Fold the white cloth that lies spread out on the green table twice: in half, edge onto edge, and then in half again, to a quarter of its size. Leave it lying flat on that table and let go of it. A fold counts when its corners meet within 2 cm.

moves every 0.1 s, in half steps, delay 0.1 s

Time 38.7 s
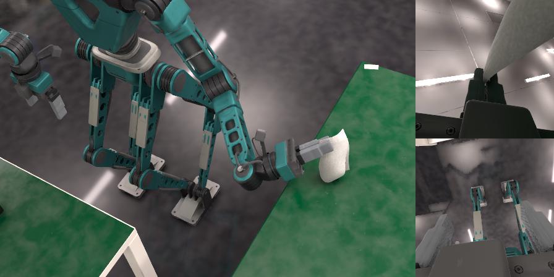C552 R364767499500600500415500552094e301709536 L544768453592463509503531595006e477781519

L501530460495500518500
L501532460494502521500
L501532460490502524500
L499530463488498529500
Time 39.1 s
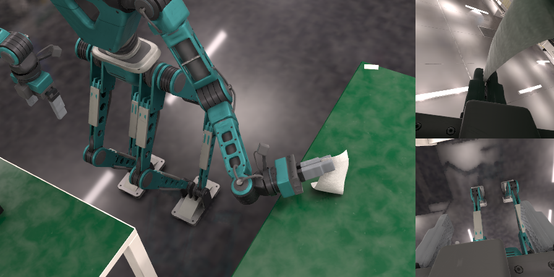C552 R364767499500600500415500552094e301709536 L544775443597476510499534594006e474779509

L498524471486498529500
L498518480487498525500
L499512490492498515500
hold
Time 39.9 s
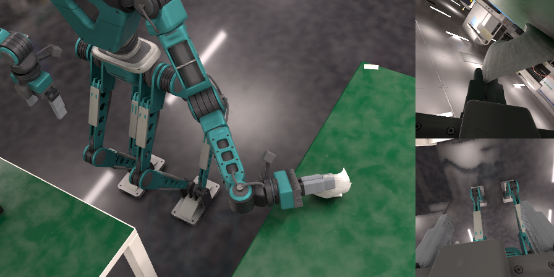C552 R364767499500600500415500553094e301709536 L544781436599499513489543590006e469777500

L500490500476496484500
L498492499468494483500
L498492499463494482500
L500494500459496483500
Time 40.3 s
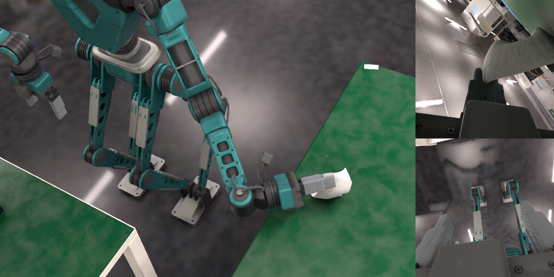C552 R364767499500600500415500552094e301709536 L544779436598492516491558581006e469775498

L500498500459496487500
L498502499458498492500
L499504498456498492500
L500504500457498494500
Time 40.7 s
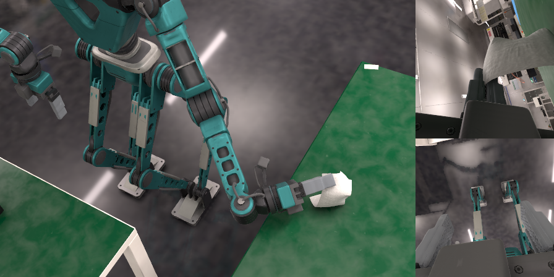C552 R364767498500600500415500552094e301709536 L544778436597488522496581559006e469772493

L499506498457500496500
L499508498455500497500
L499510498456500499500
L499514498457500503500
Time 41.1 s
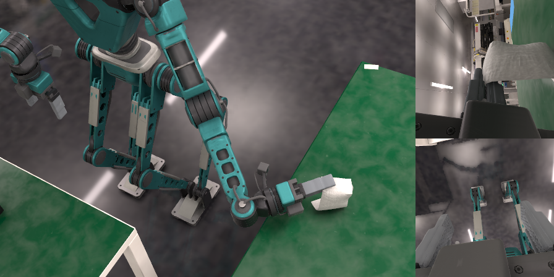C552 R364767499500600500415500552094e301709536 L544780436596493526500596529006e468770490

L499520498458498506500
L497526497464498513500
L495530497472498517500
L498518499484500511500
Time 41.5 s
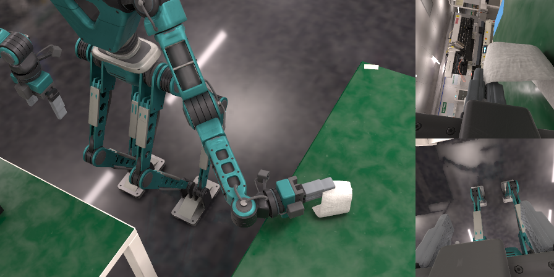C552 R364767498500600500415500552094e301709536 L543784435596506528494600498006e467770489

hold
L501502502500500500500
hold
hold
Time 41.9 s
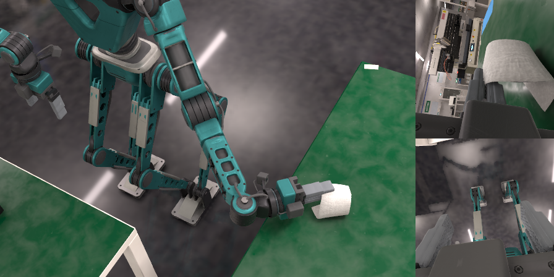C552 R364767499500600500415500552094e301709536 L543786435595512527490599491006e466770489

hold
hold
L500492494520504502500
L501484489542508506500
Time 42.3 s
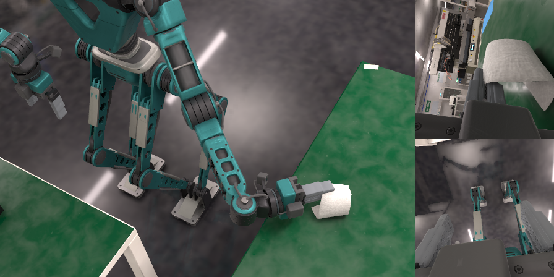C552 R364767499500600500415500552094e301709536 L543786435595512528490599491006e466770489

L502482485552512505500
L501482481557514504500
L502486479561514502500
L501490477561516502500
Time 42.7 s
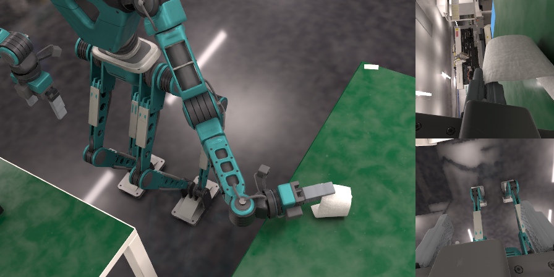C552 R364767499500600500415500552094e301709536 L543783432597506523487595529006e467770489

L501494475559518501500
L500496473558518499500
L502498472560518497500e502506508
L503498470560520497500
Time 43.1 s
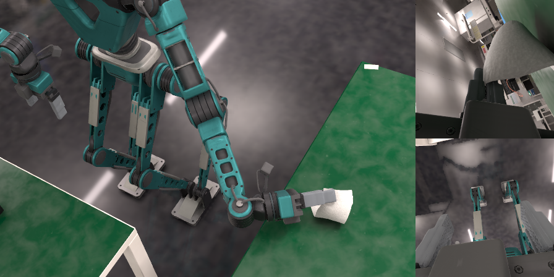C552 R364767499500600500415500552094e301709536 L543781427599499512493572569006e469770490

L503500468560520497500
L502502466559520495500
L502504464559520495500
L502506464559520495500
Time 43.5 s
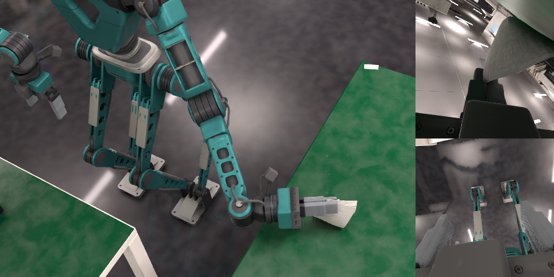C552 R364767499500600500415500552094e301709536 L544781419600494495507533594006e470771492

L503508461558522497500
L502512460559522501500
L502514460558522506500
L502516460557522508500
